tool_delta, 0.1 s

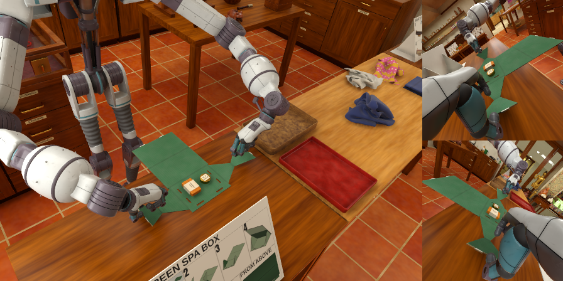R -125 918 615, 8 99 7, 76 -10 64, 29, tips 25 23 134, 25 92 135, 8 54 93. L 216 919 928, -7 99 -7, 71 10 69, 30, tips 24 -23 133, 24 -92 135, 9 -54 93. Base. Camera 968, 6 68 73, 100 -9 0

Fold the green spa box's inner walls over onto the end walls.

R502521485499500500499t499502499i500499500m500500500 L499478486501500500498t499499499i500500500m500500500 B500500500
